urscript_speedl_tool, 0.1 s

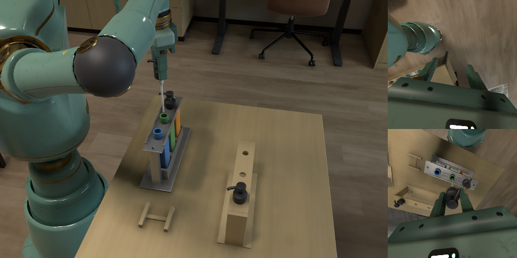R -84 475 766, 1 100 0, -38 0 92, 31. L -223 483 1184, -9 99 9, 71 0 70, 68. Base. Camera 776, 0 66 75, 100 0 0

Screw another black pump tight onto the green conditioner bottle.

speedl(in_tool([-0.008, 0.003, 0.048, -0.02, 0.04, -0.01]), a=5) # right
rq_move(207) # right
speedl(in_tool([0.000, 0.000, 0.000, 0.00, 0.00, 0.00]), a=5) # left
rq_move(97) # left
set_base([0.000, 0.000, 0.00])
